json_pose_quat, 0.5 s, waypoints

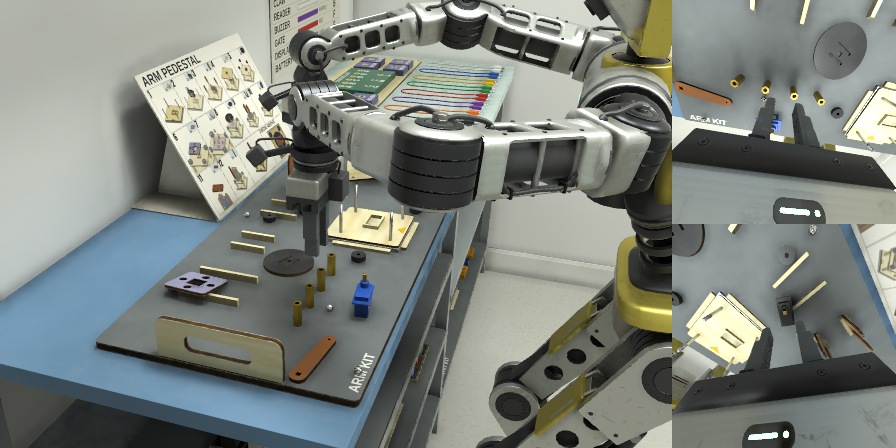R 560 -17 111, -1 0 -100, 90 -44 0, 33. L 442 255 104, -1 0 -100, 3 -100 0, 26. Base. Camera 97 1110 588, 31 -84 -44, -94 -35 1
{"right": {"position": [0.560, -0.017, 0.111], "rotation": [0.000, 0.849, 0.528, -0.004], "gripper": 0.033}, "left": {"position": [0.442, 0.255, 0.104], "rotation": [0.000, 1.000, 0.015, -0.003], "gripper": 0.026}, "base": [0.000, 0.000, 0.000]}

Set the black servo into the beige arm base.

{"right": {"position": [0.565, -0.016, 0.054], "rotation": [0.001, 0.860, 0.510, -0.001]}, "left": {"position": [0.441, 0.255, 0.104]}}
